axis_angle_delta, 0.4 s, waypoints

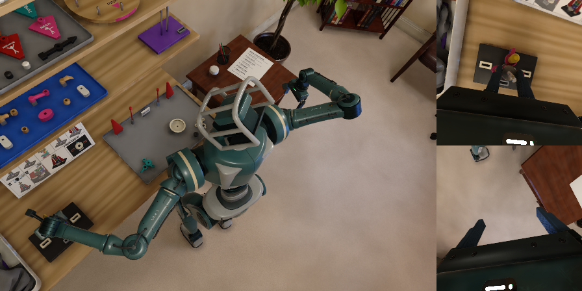R 169 -518 226, 0 0 -100, 99 -17 0, 110. L 196 735 162, 39 11 -91, 27 -96 0, 31. Base. Camera -331 508 1553, 31 -36 -88, -54 -83 15

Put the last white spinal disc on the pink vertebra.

right position: 0.0 0.0 0.0
left position: 0.0 0.0 -0.1; gripper: 4.1
base: 0.0 0.0 0.0
